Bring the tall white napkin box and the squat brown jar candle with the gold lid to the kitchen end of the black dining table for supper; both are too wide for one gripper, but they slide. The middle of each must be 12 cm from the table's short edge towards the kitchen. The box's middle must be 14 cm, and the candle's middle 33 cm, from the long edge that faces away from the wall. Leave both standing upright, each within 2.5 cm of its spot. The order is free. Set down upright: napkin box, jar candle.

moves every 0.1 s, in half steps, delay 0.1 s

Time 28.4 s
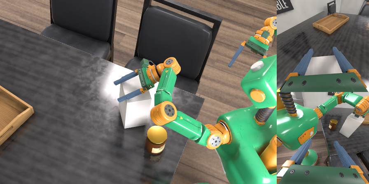C555 R617781474447553434421495561080e685773487 L495793451415550482479500598070e536766412

L536500512500504500500e512482511
L548500518500506500500e518474516
L553500519500508500500e521476516
L556502519502510499500e521478516
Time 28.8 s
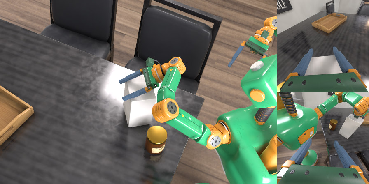C555 R617781474447553434421495561080e685773487 L502793454415550485482500598070e540761415

L556502519502512499500e519480518
L555502520502514499500e518482516
L556502522502516499500
L556502522500516497500
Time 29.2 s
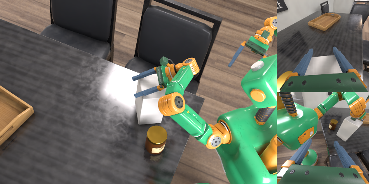C555 R617781474447553434421495561080e685773487 L514793458413549494492499600070e544757418

L558504520500518497500
L558504518502520499500
L555504517502520499500e525480508
L549504517500518497500e531476503
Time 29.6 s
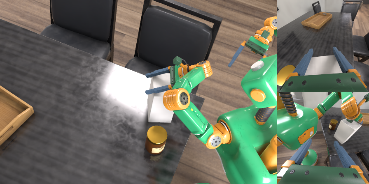C555 R617781474447553434421495561080e685773487 L526792463413549506506499600070e548754421

L547504514500516497500
L539504510502514499500
L530504509502512499500
L518504506500508497500
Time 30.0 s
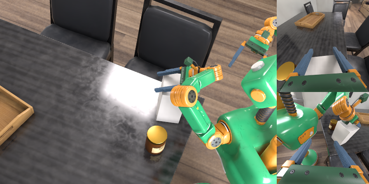C555 R617781474447553434421495561080e685773487 L535792465415549516517498598070e552751421

hold
hold
L497478500
L490452503500500500503
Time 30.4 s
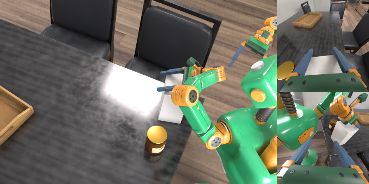C555 R617781474447553434421495561080e685773487 L536792466415550518520499598070e552750420

L476438509501500502500
L463432515501502502504
L453428518
L451426519503500503503e505496493
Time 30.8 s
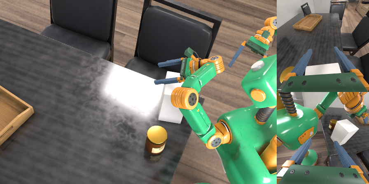C555 R617781474447553434421495561080e685773487 L530778469416551518520499598077e551750417

L457432517e510492500
L463438515
L467448514
L473458511
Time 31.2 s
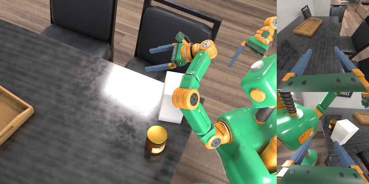C555 R617781474447553434421495561080e685773487 L521765473416552517519498598080e554749418

L484474505
hold
hold
hold
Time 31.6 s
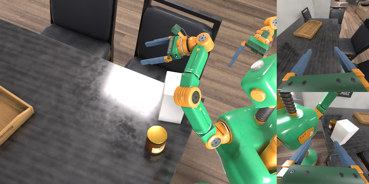C555 R617781474447553434421495561080e685773487 L518761474416551518520498598080e554749419

hold
hold
L499500498
hold
hold
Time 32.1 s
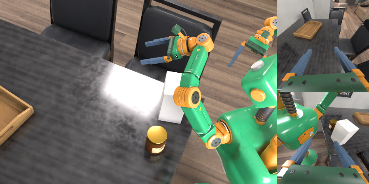C555 R617781474447553434421495561080e685773487 L518760474415550518520498598080e554749419

hold
hold
hold
hold
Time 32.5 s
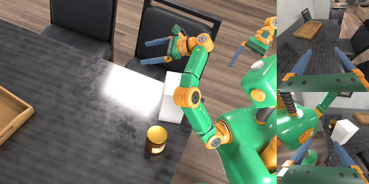C555 R617781474447553434421495561080e685773487 L518760474415550518520498598080e554749419

hold
hold
hold
hold
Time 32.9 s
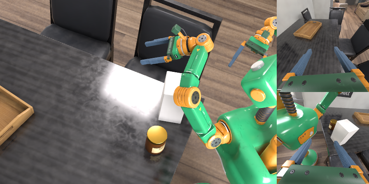C555 R617781474447553434421495561080e685773487 L518760474415550518520498598080e554749419

done
